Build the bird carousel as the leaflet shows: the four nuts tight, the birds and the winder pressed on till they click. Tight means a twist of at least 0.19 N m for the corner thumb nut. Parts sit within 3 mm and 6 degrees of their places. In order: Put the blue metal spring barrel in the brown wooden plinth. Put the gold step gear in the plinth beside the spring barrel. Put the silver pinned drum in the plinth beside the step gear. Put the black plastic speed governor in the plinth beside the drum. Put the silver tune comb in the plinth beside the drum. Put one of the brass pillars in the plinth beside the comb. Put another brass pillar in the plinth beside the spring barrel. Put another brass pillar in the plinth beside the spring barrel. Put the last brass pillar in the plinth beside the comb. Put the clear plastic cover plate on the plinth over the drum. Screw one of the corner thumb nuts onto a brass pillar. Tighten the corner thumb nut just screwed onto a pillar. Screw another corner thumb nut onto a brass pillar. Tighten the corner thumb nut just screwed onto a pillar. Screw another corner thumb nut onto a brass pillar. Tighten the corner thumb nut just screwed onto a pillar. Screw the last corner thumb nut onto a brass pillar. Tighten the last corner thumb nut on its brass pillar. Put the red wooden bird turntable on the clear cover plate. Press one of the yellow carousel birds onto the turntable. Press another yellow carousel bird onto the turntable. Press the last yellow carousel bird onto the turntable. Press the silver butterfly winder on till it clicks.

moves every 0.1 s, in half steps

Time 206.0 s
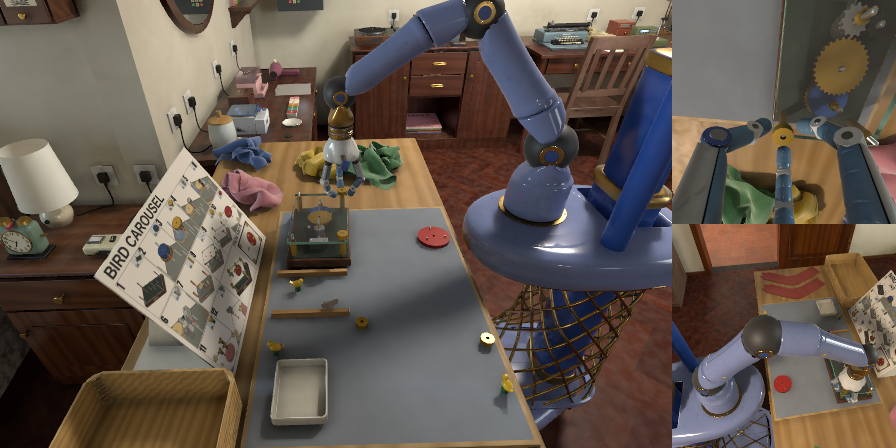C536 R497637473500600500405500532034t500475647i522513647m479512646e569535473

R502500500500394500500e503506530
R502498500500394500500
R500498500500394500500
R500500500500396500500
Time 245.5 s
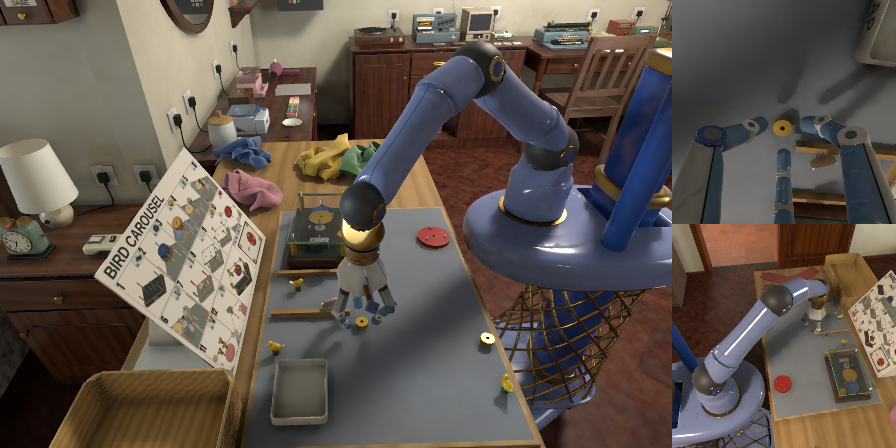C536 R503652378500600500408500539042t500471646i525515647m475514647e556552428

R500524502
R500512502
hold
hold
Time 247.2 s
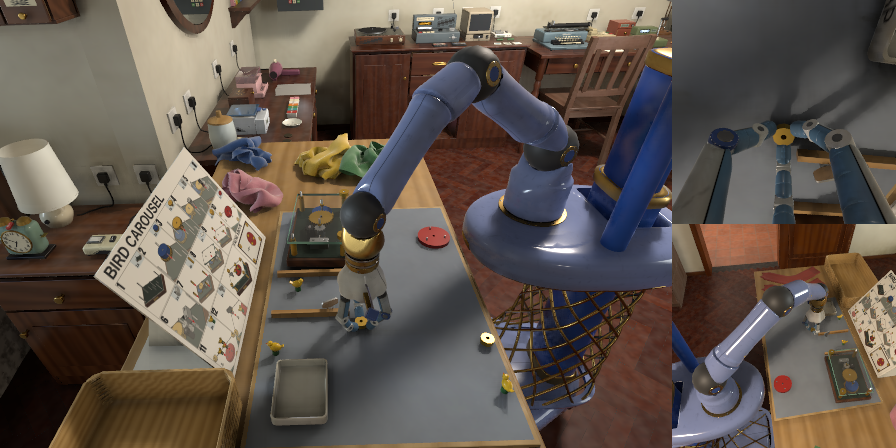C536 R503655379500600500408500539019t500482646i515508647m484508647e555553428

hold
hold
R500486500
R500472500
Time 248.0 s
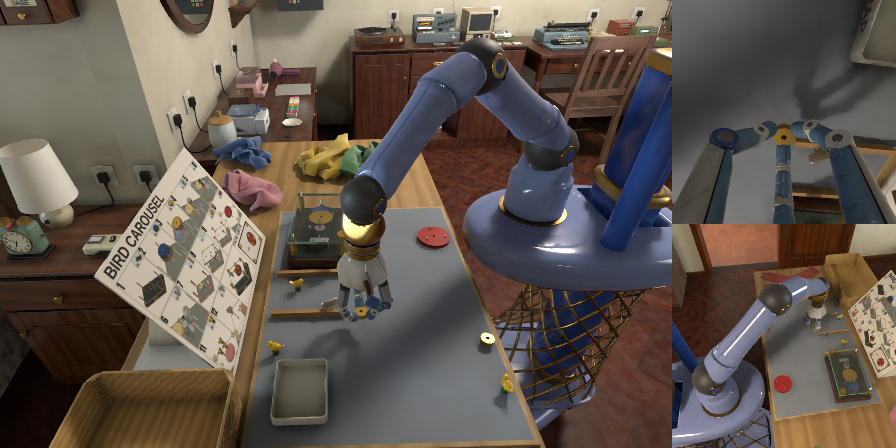C536 R503648379500600500408500539019t500482646i514509647m484508646e557550429

hold
Ri487491492m514494492
hold
hold
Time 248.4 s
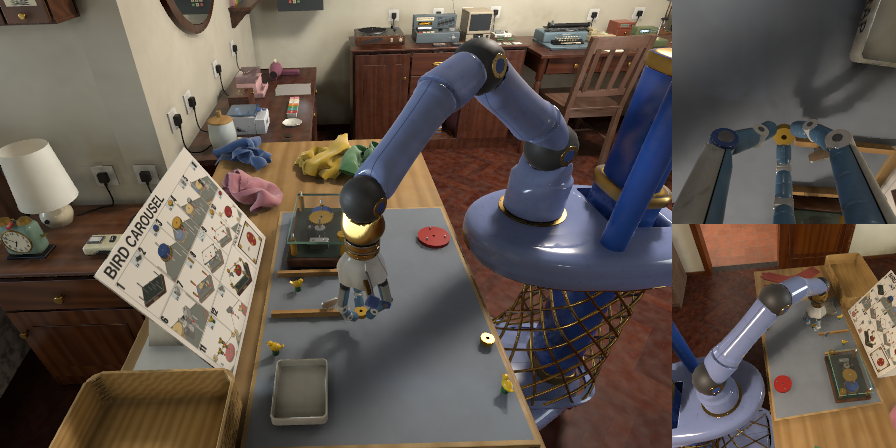C536 R503648379500600500408500539018t500482646i515508647m485508646e557550429

R499484506500490500500
R496466515500476500500i485492492m512493494
R491458530500456500500
R483458547500438500500e496486549
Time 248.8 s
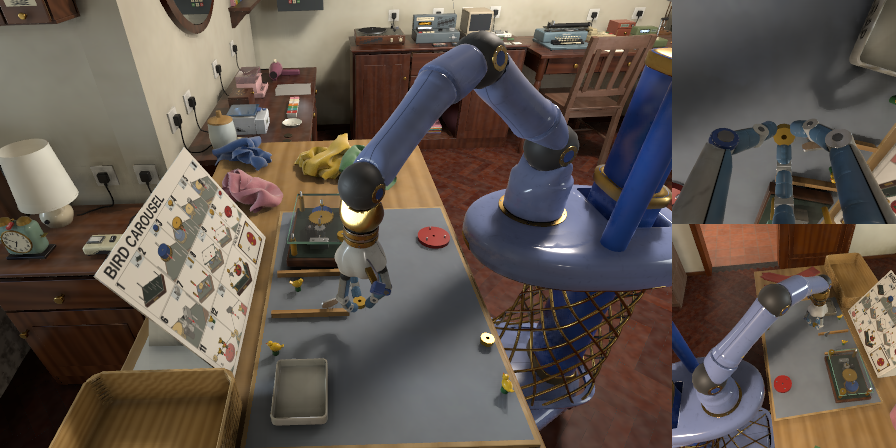C536 R502642382499600500402499522019t500482646i515508647m485508646e558547433

R476458567500430500500
R469460584500430500500
R465464597502430498500
R462470605502430498500
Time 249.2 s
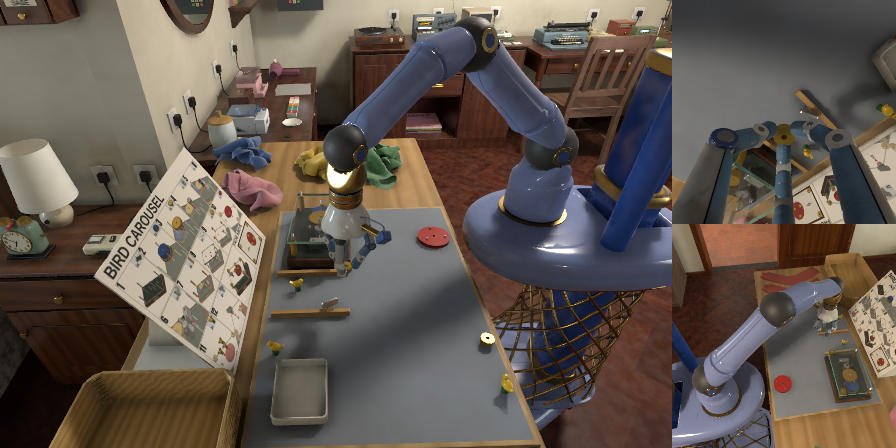C536 R496633399499600500405499470019t500482646i515508647m485508646e557544446

R461476612500430500500
R463480613500432500500
R463484613502434500500
R463488611502436500500
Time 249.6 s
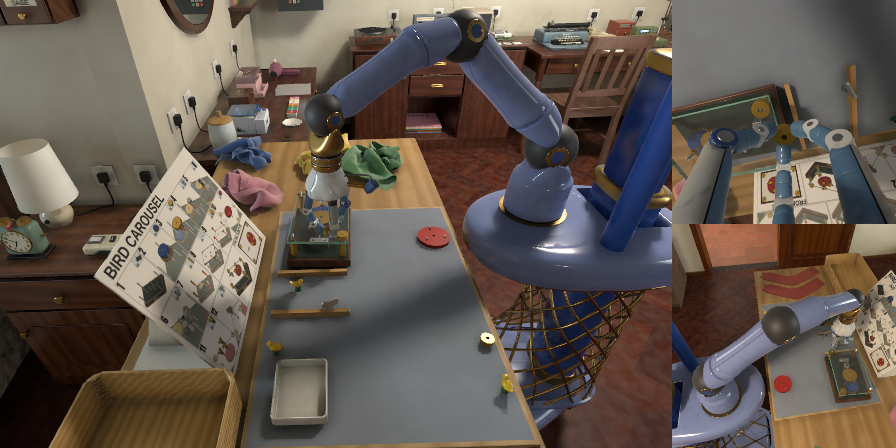C536 R488629423500600499432499427019t500482646i515508647m485508646e557543461

R461492612502434500500
R461498612502434500500e486526563
R459500610500432500500
R461500612500428500500
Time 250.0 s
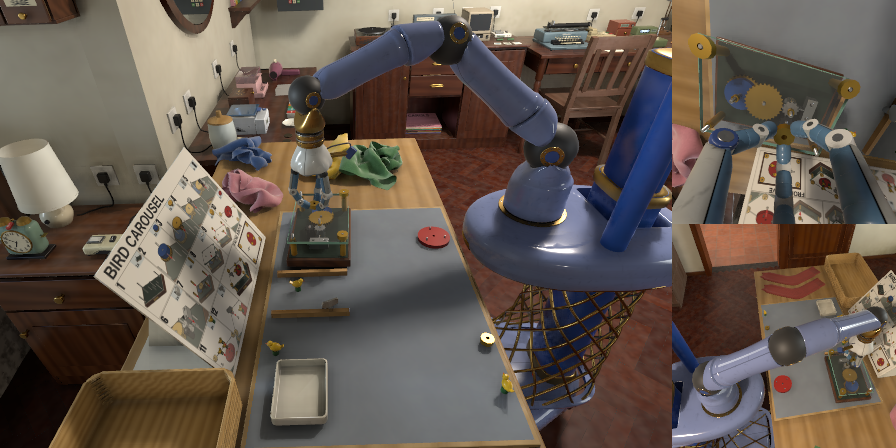C536 R479628448500600499476499403019t500482646i515508647m485508646e554549474

R468502602502430502500
R470504594502430502500
R474506577500430500500
R480510562500434500500
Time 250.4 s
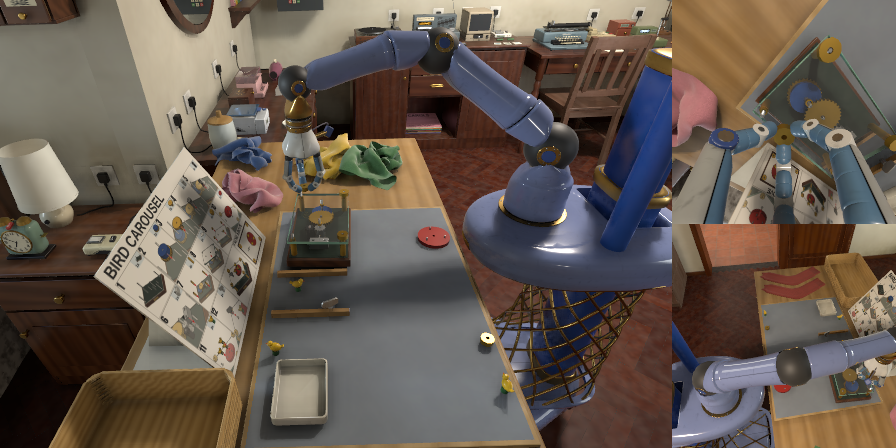C536 R473629468500600499529499404019t500482646i515508647m485508646e552556484

R486516541502456502500
R492520524502480502500
R496512511
R499504504
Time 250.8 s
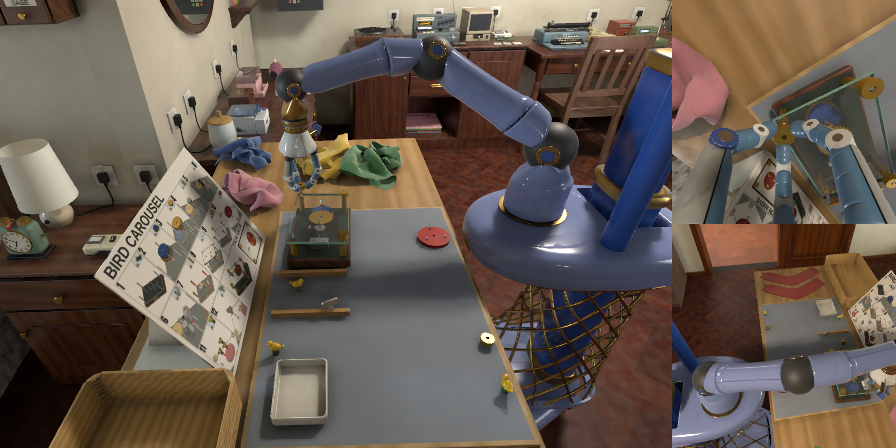C536 R470632475500600500548500412019t500482646i515508647m485508646e550560486

R500500500
hold
hold
R499498496m513495494
R497498494
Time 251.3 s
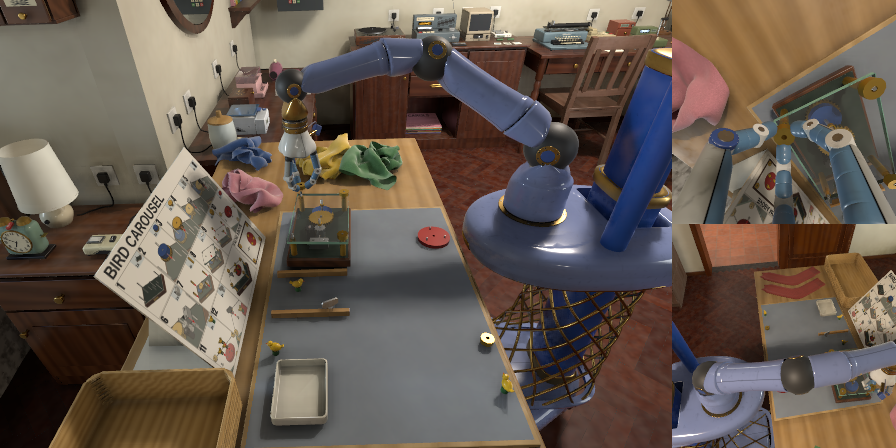C536 R470632474500600500548500412019t500482646i515508647m485508646e550560486

R497500496
hold
hold
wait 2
R500500500500500498500
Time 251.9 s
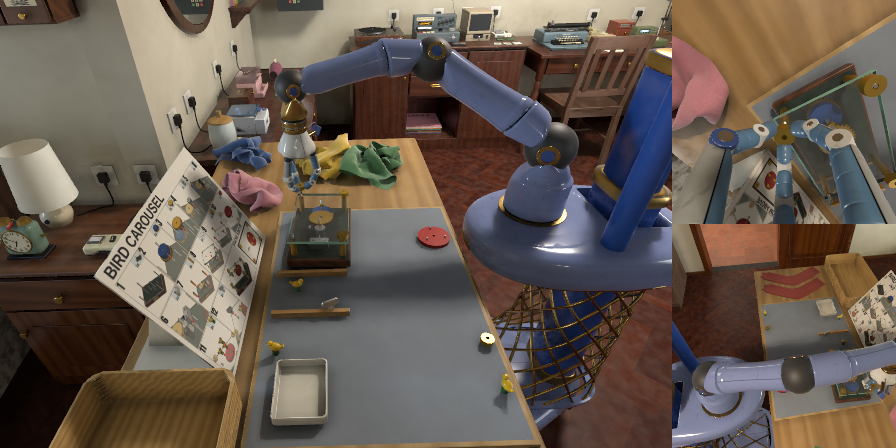C536 R470632474500600500548500412019t500482646i515508647m485509646e550560486

R502502500
R502506500
R502510500
R500514500
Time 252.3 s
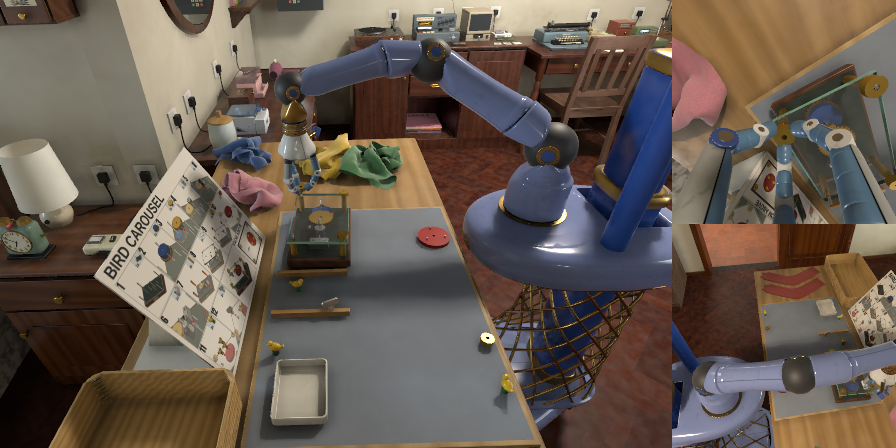C536 R470634474501600500548500412019t500483646i515508647m485509646e549561486

R500512500
R500506500i484493492m512493494
hold
hold
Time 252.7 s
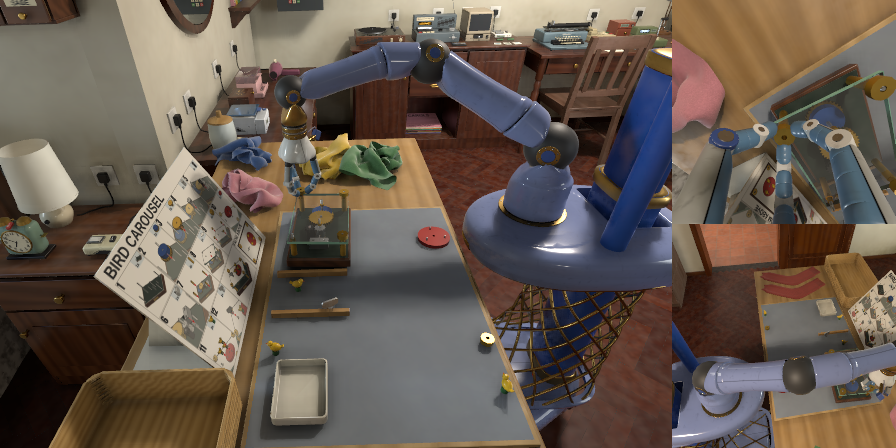C536 R470636474501600500548500412019t500483646i515509647m485508646e549561486

R500502500
R500506500500506500500
R500506500500544500500
R500502500500584500500
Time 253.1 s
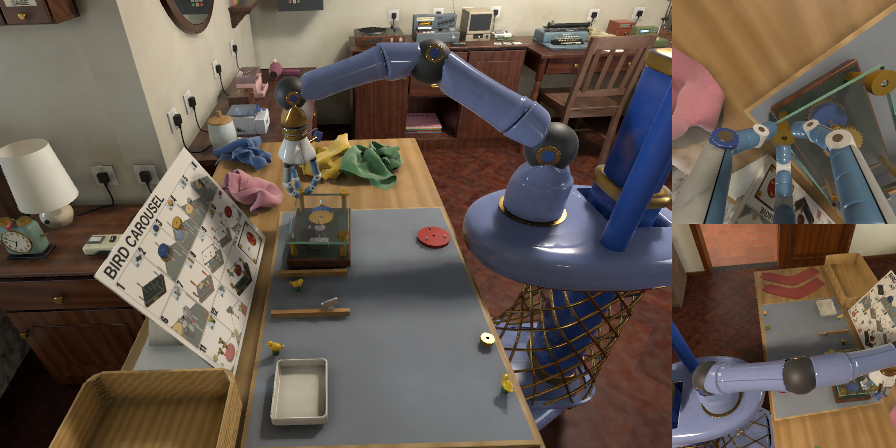C536 R470636474501600500536500407019t500483646i514509647m485508646e549561486

R502502500500602502500e500488490
R502502500500604502500
R502502500500604500500
R500502500500606500500
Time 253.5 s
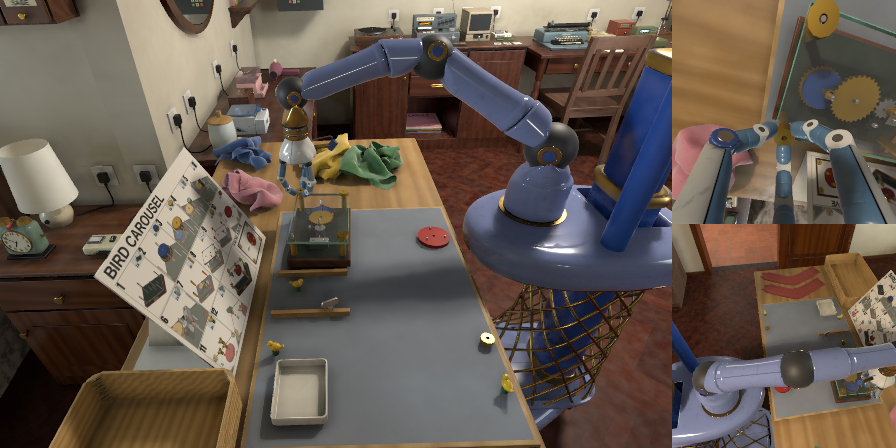C536 R470636474500600500461500408018t500483646i514509647m484509646e550558483

R500502500500606500500i486492492m514494493
R500502500500606500500
R500502500500606500500
R500502500500604500500e498496488
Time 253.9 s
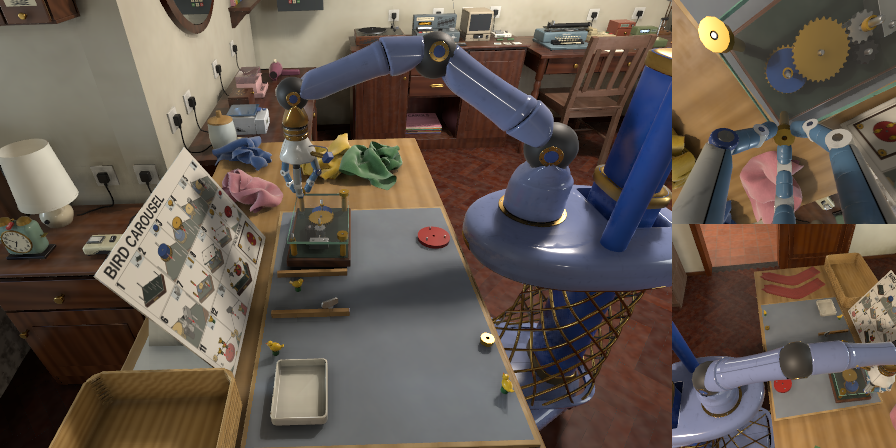C536 R470636474500600500407500463018t500483646i515508647m485510646e550556478

R500502500500606500500
R500502502500604500500
R502502502500604500500i484494492m512492494
R502502502498606500500
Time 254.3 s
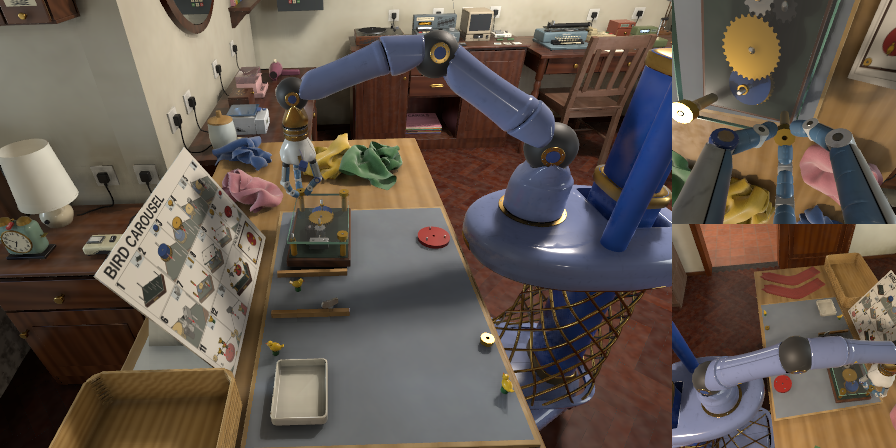C536 R470636474500600500408500540019t500483646i516508647m486510646e550555475

R500502500500604500500
R500502500500604500500
R502502500500604500500
R502502500500604500500
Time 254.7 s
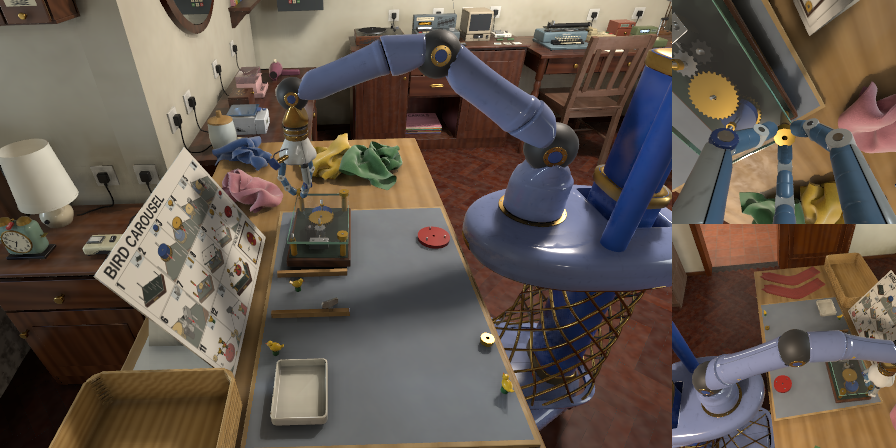C536 R470636474500600500464500593018t500483646i516508647m486510646e549554470

R500502500500604500500i483495492m511491494
R500502500500606500500
R502502500500604500500e498500486
R502502500500606500500
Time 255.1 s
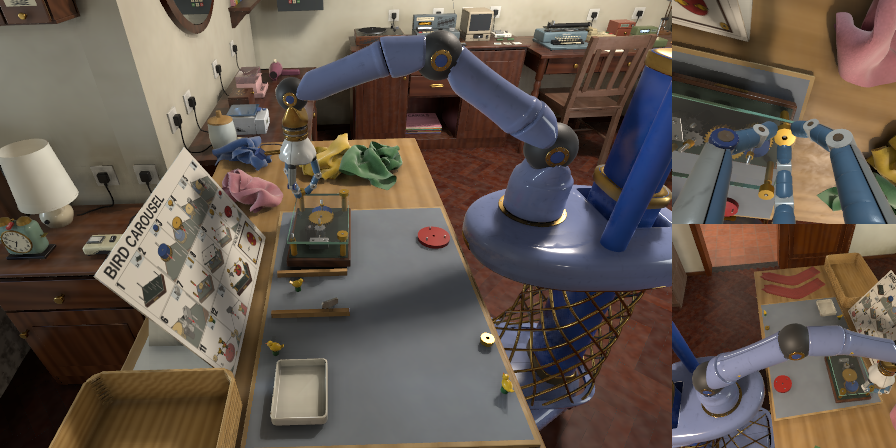C536 R470637474500600500541500591018t500483646i515509647m485509646e549554466

R502502500500606500500
R500502500500598500500
R500502500500560500500
R502502500
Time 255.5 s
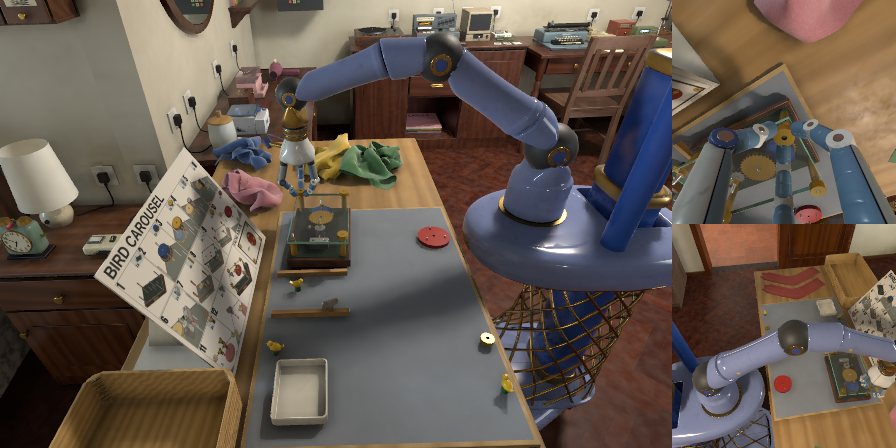C536 R470637474500600500588500548018t500483646i515509646m485508646e548554462

hold
R502502500500500500500
Rt500507497i488495494m510495495
R502502500500498498500t500502499i496498498m503498499
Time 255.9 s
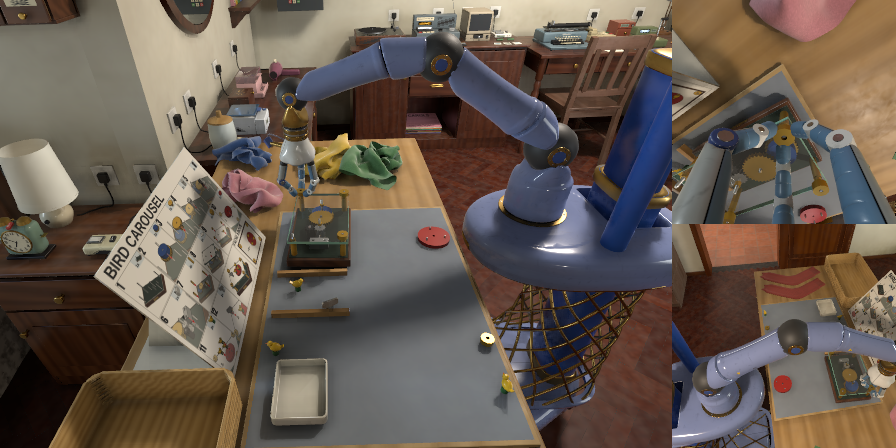C536 R470637474499600500589500546019t500482646i514509646m485508646e548554462

R502502500500494498500t500499500i501500500m499500500
R502502500500490500500t500499500i501501500m499501500
R502502500500478500500t500499500i501501500m499501500
R500502500500444500500t500498500i502502500m498502500
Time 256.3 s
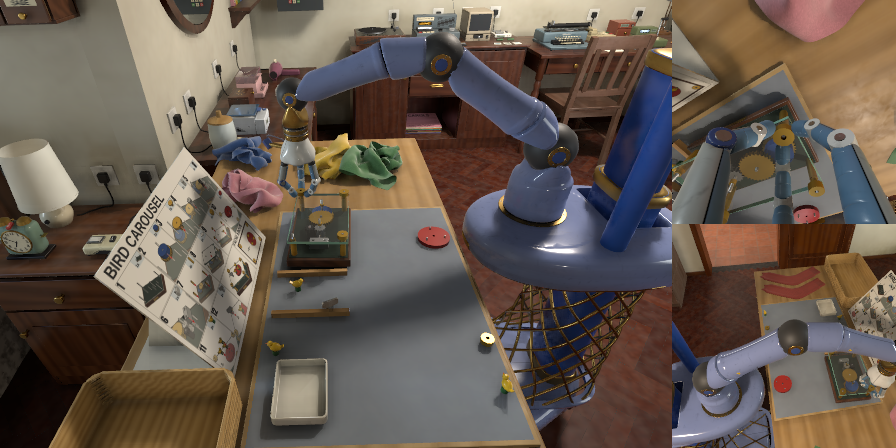C536 R470637474500600500584500554022t500480646i516510647m483508646e548554463

R500500500500412500500t500495500i505503500m495503500
R500498500500398500500i506503500m496503500
R500498500500394500500t500497500i504502500m497503500
R500500502500392500500
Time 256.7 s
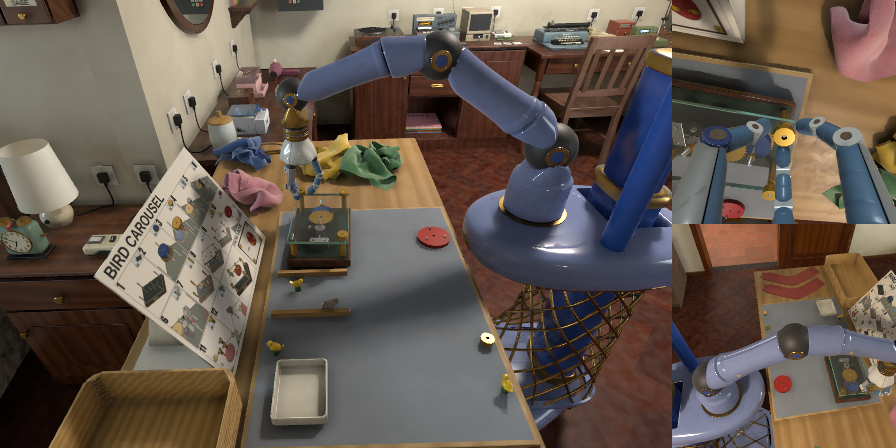C536 R470637474500600500527500596033t500475646i521513647m479511646e549554466

R500500502500390500500e500502528
R500500500500394498500
R500500502500394498500
R500500500500392500500
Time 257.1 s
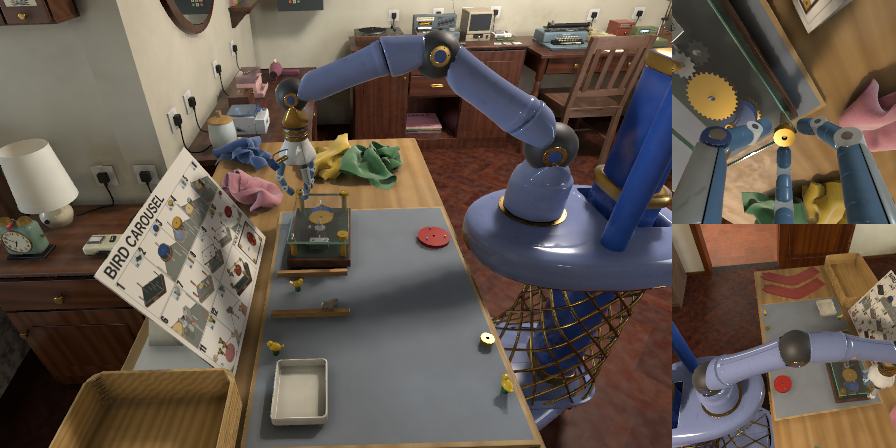C536 R470637474500600500448500585034t500475646i522513647m479512646e549554471

R500500500500394500500
R500500500500394500500
R500500500500392500500
R500498500500394500500
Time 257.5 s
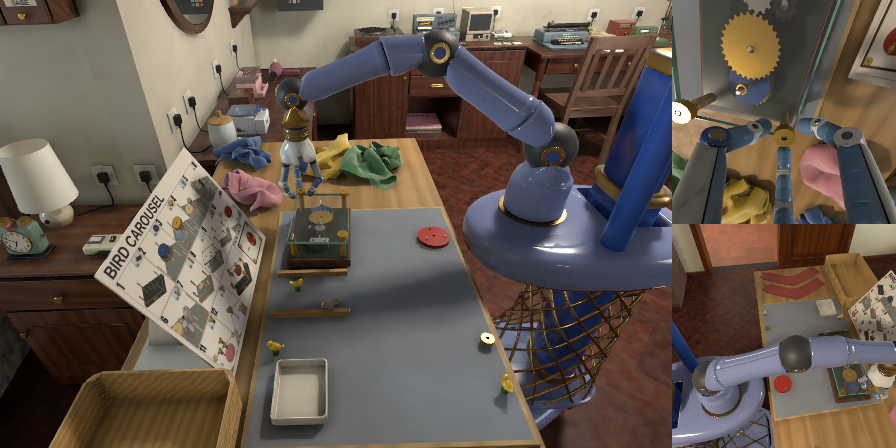C536 R470637474499600501402499521034t500475646i522513647m479512646e550555475

R500498500500394498500e500512526
R500500500500392498500
R500500500500392500500
R502500498500394500500
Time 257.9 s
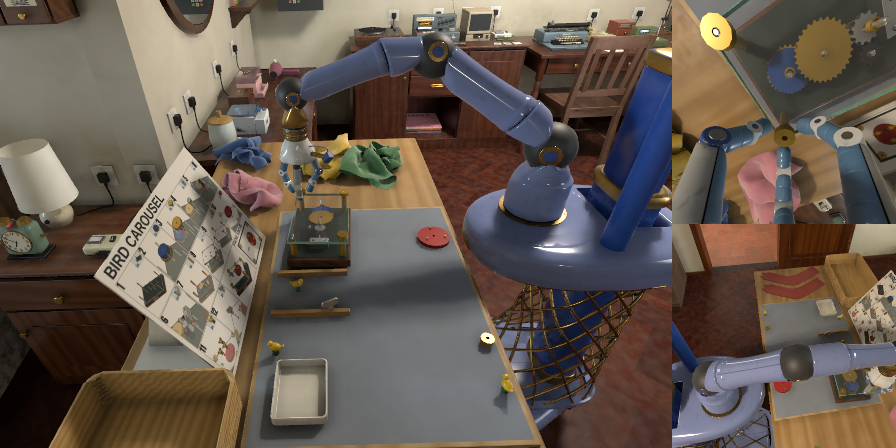C536 R470637474500600500417500444034t500475646i522513647m479512646e550557480

R500498500500392500500
R500498500500392500500
R500500500500392500500
R500500500500394500500
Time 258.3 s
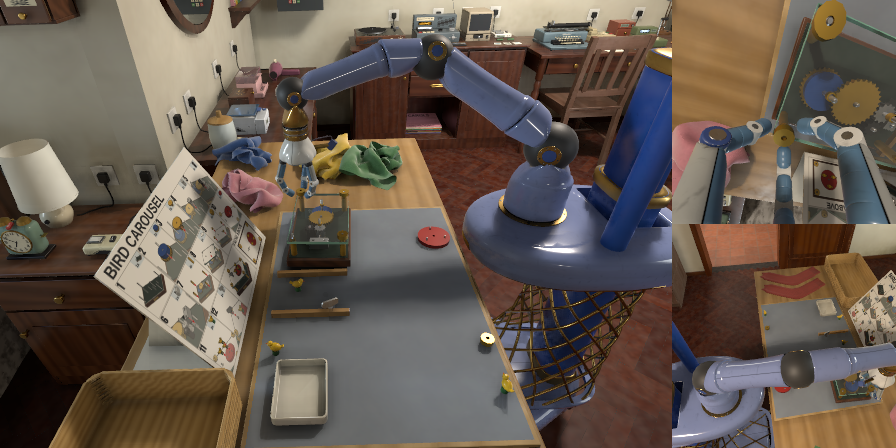C536 R470637474500600500485500401034t500475646i522513647m479512646e550559484

R500500500500394500500
R500500500500394500500e499516520
R500500500500392500500
R500498500500392500500
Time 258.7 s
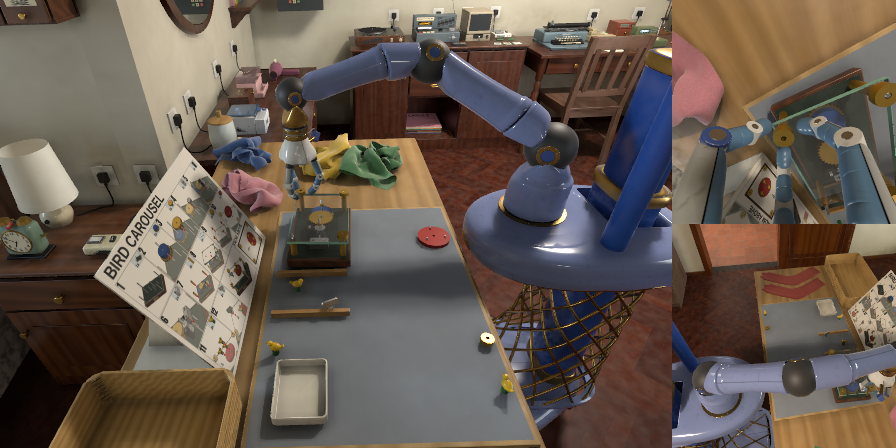C536 R470637474500600500561500421034t500475646i522513647m479512646e549562488

R502498498500400500500t500502500i497498500m502499500
R500498500500434500500t500504500i496497500m504498500
R500500500500474502500i496497500
Rt500504500i495497500m504498500
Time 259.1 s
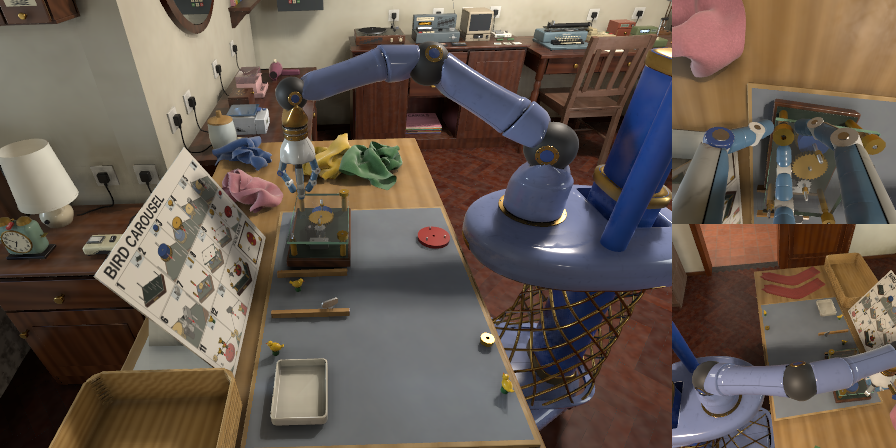C536 R470637474500600500592500460027t500479646i519511647m481511647e549563489

R500500500500500500500t500504500i495497500m504498500
Rt500504500i495497500m504498500
Rt500499500i499500500m504497500
Rt500502499i496498498m502498499
Rt500507497i491495495m507496496
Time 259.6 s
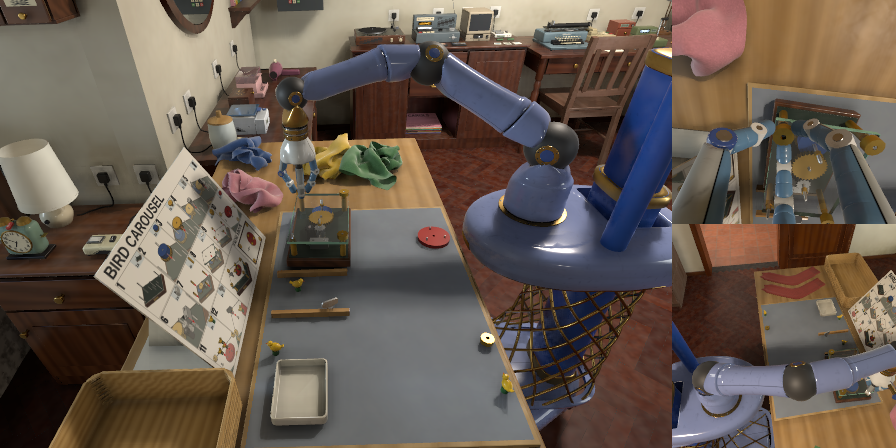C536 R470636474500600500592500460021t500480647i516509647m484509647e549563489

Rt500509496i489494494m509495494
R500502500m509495495
hold
Rt500507497
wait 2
R502500500500546500500
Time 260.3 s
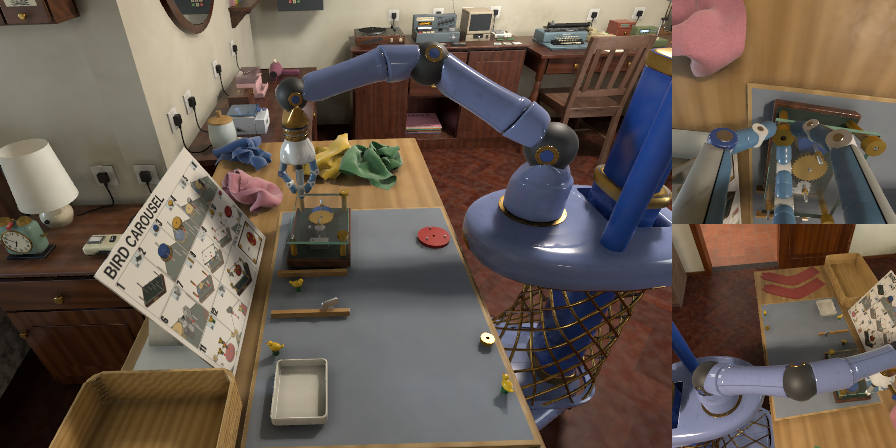C536 R470637474500600500592500460019t500482646i515508646m485509646e549563489

R502500500500592500500e501492492
R500500500500608500500
R500500500500606500500t500509497i488495495m510493495
R500500500500610500500t500510496i486494494m512492494
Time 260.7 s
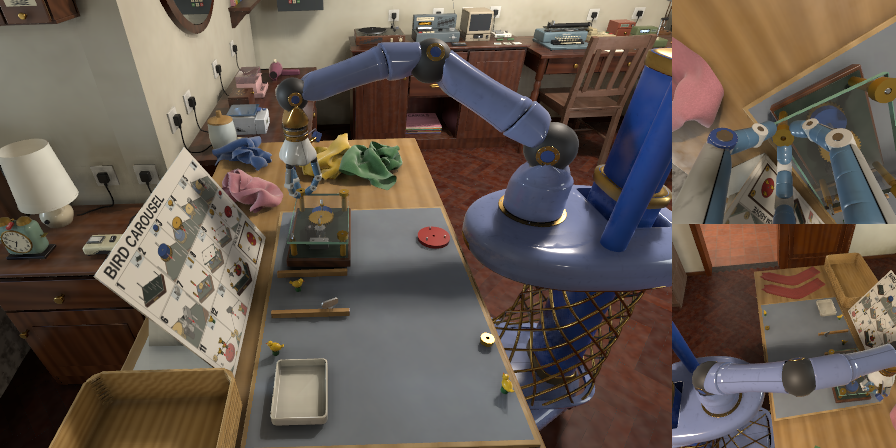C536 R470637474500600500540500408019t500482646i515507646m485509646e550561487

R502500500500608500500i486494493m512492493
R502500500500610500500m513491493
R500500502500610500500
R500500502498610500500
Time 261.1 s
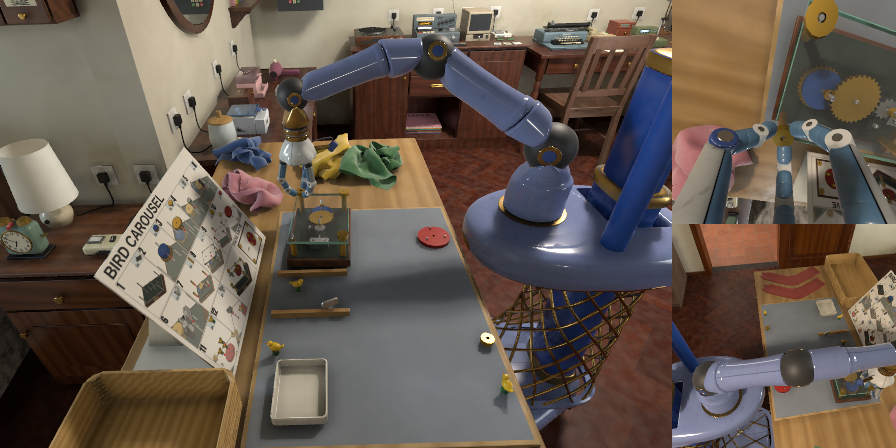C536 R470637474500600500460500409018t500482646i514508646m485509646e550558482

R500500502498608500500e498494488
R500500502500610500500
R500500502500608498500
R502500502500608500500
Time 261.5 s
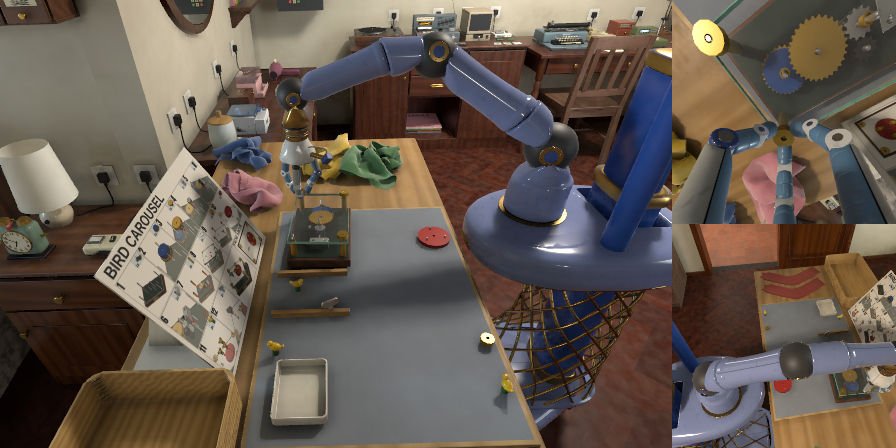C536 R470637474500600500406500467018t500483646i515508646m485510646e550556478

R502500502500610500500
R502500500500610500500
R502500500500610500500
R502500502500608500500i484494493m512489493e498496486
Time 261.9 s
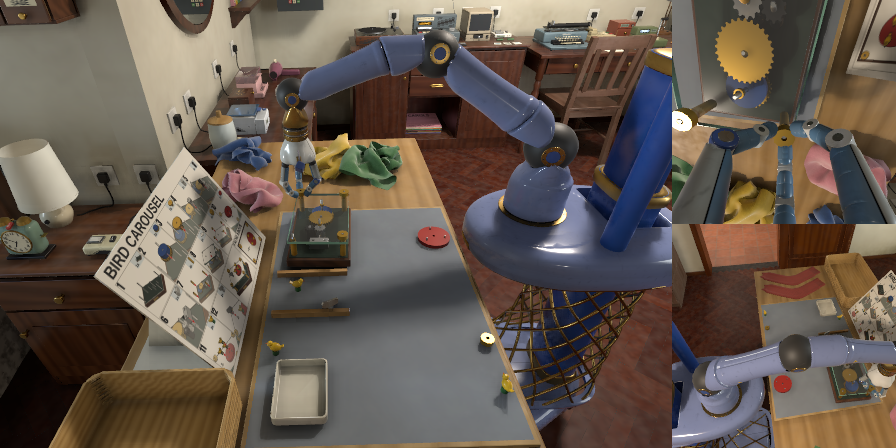C536 R470637474500600500412500548018t500483646i515508646m486510646e549555473

R502500502500608500500
R502500502500610500500
R502500502500608500500
R502500502500610500500
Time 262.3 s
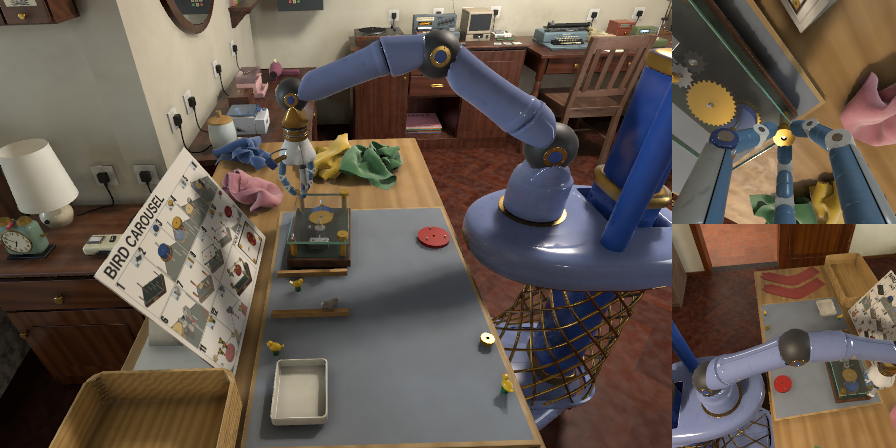C536 R470637474500600500474500597018t500482646i515508647m486509646e549554470

R502500500500608500500
R502500500500608500500
R504500499500608500500i484496492
R504502499500610500500e498500486
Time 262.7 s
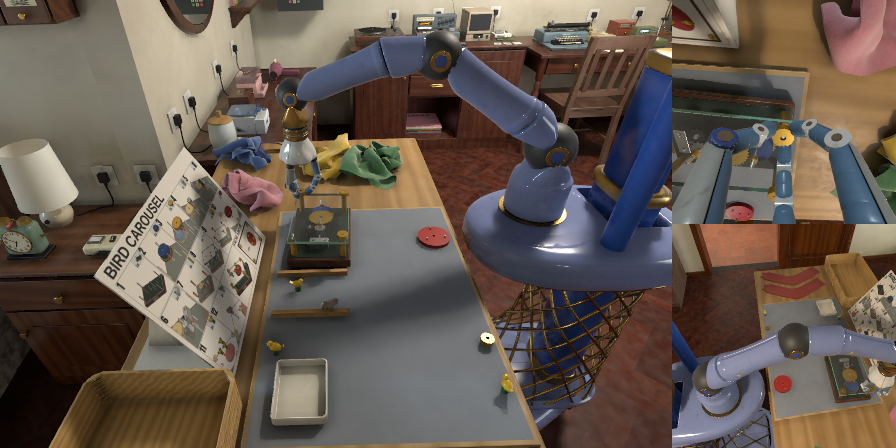C536 R470637474499600500553500585018t500482646i515507647m485508646e549553465

R502502500500608498500
R502500500498608498500
R502500498500602500500
R502500498500564500500
